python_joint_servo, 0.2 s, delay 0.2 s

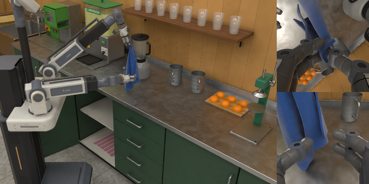R joints -16 90 53 67 -44 17, 628 164 1101, 50 82 -27, 85 -52 0, 28, tips 0 -23 145, 12 22 147, -12 22 147. L joints 5 128 196 -12 -108 -113, 612 265 1313, 30 22 -93, 17 95 28, 0, tips 0 6 146, 12 -5 147, -12 -5 147. Torso joints 655. Camera 628 -1809 2073, 2 87 -49, 100 -2 1
right.servo_j([-0.286, 1.576, 0.053, 1.176, -0.775, 0.292])
right.gripper.move(0.028)
right.move_thumb(0.000, -0.023, 0.145)
right.move_index(0.012, 0.022, 0.147)
right.move_middle(-0.012, 0.022, 0.147)
left.servo_j([0.085, 2.226, 0.196, -0.206, -1.886, -1.964])
left.gripper.move(0.000)
left.move_thumb(0.000, 0.006, 0.146)
left.move_index(0.012, -0.005, 0.147)
left.move_middle(-0.012, -0.005, 0.147)
torso.move(0.655)

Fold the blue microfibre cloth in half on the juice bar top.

right.servo_j([-0.293, 1.565, 0.074, 1.198, -0.805, 0.260])
right.move_index(0.012, 0.022, 0.146)
right.move_middle(-0.012, 0.022, 0.146)
left.move_thumb(0.000, -0.018, 0.132)
left.move_index(0.012, 0.014, 0.137)
left.move_middle(-0.012, 0.014, 0.137)
